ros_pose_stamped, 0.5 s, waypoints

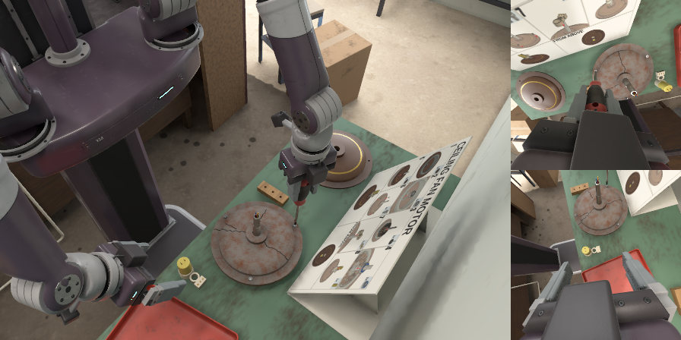R 369 -183 206, 4 58 -82, 100 -7 0, 94. L 472 118 207, 0 0 -100, -45 -89 0, 33. Base. Camera 676 -288 865, -38 47 -80, 78 63 0
right_pose: {position: {x: 0.3689, y: -0.1828, z: 0.2061}, orientation: {x: -0.697, y: -0.650, z: -0.221, w: 0.206}}
right_gripper: {position: 0.0940}
left_pose: {position: {x: 0.4719, y: 0.1180, z: 0.2068}, orientation: {x: 0.972, y: -0.233, z: 0.000, w: 0.001}}
left_gripper: {position: 0.0332}
base: {forward: 0.0000, left: 0.0000, turn_left: 0.000}

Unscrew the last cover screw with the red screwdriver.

left_pose: {position: {x: 0.4683, y: 0.1150, z: 0.2081}, orientation: {x: 0.808, y: -0.589, z: -0.001, w: 0.001}}
left_gripper: {position: 0.0234}
base: {forward: -0.0001, left: 0.0001, turn_left: 0.000}
